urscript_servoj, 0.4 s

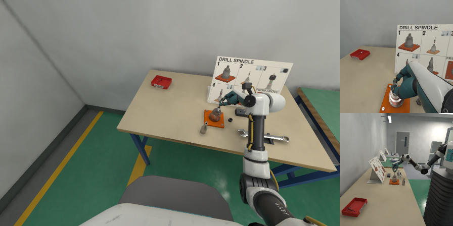R joints 24 16 106 38 -81 34, 566 -204 152, 10 61 -79, 99 -17 0, 0, tips 15 36 124, 16 57 125, 7 45 63, -10 43 56, -22 42 51. Torso joints 391. Base. Camera 75 7 628, 62 9 -78, 14 -99 0
servoj([0.4267, 0.2786, 1.8555, 0.6549, -1.4173, 0.5929])
rq_move(255)
set_thumb([0.015, 0.036, 0.124])
set_index([0.016, 0.057, 0.125])
set_middle([0.007, 0.045, 0.063])
set_ring([-0.010, 0.043, 0.056])
set_little([-0.022, 0.042, 0.051])
set_torso([0.391])
set_base([0.000, 0.000, 0.0000])

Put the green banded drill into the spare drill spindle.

servoj([0.4168, 0.2787, 1.8476, 0.6560, -1.4013, 0.5839])
set_thumb([0.016, 0.048, 0.121])
set_index([0.018, 0.046, 0.121])
set_little([-0.021, 0.042, 0.050])
set_base([0.000, 0.000, -0.0002])
